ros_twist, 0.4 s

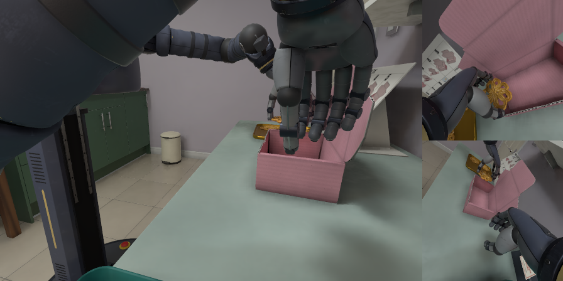R 540 -252 953, 4 8 -100, 43 90 9, 36, tips 15 21 124, 22 72 126, 4 72 125, -12 73 122, -28 75 109. L 568 88 922, 1 0 -100, -100 -5 -1, 83, tips 15 -1 124, 21 -100 126, 4 -97 125, -13 -94 122, -27 -92 108. Base. Camera 496 -507 1011, -22 94 -27, 97 24 1

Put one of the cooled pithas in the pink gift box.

right_twist: {linear: {x: 0.000, y: 0.000, z: 0.000}, angular: {x: 0.00, y: 0.00, z: 0.00}}
right_gripper: {position: 0.036}
right_thumb: {thumb_x: 0.000, thumb_y: 0.000, thumb_z: 0.000}
right_index: {index_x: 0.000, index_y: 0.000, index_z: 0.000}
right_middle: {middle_x: 0.000, middle_y: 0.000, middle_z: 0.000}
right_ring: {ring_x: 0.000, ring_y: 0.000, ring_z: 0.000}
right_little: {little_x: 0.000, little_y: 0.000, little_z: 0.000}
left_twist: {linear: {x: -0.007, y: -0.180, z: -0.004}, angular: {x: 0.00, y: 0.00, z: -0.30}}
left_gripper: {position: 0.068}
left_thumb: {thumb_x: 0.000, thumb_y: 0.000, thumb_z: 0.000}
left_index: {index_x: 0.000, index_y: 0.000, index_z: 0.000}
left_middle: {middle_x: 0.000, middle_y: 0.000, middle_z: 0.000}
left_ring: {ring_x: 0.000, ring_y: 0.000, ring_z: 0.000}
left_little: {little_x: 0.000, little_y: 0.000, little_z: 0.000}
cmd_vel: {linear: {x: 0.000, y: 0.000}, angular: {z: 0.000}}
